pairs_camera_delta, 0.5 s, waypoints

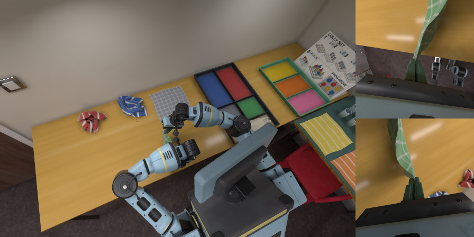R -67 75 1069, -42 52 74, -88 -4 -47, 2. L -28 244 980, -42 51 75, 88 4 46, 2. Base. Camera 1943, 4 -46 -89

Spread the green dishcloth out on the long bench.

R: position x=-39 y=+16 z=-11 rotation rx=+1.0 ry=-8.2 rz=-8.1 grip=-2 | L: position x=+5 y=+17 z=-11 rotation rx=+0.4 ry=-9.0 rz=-8.3 grip=-2
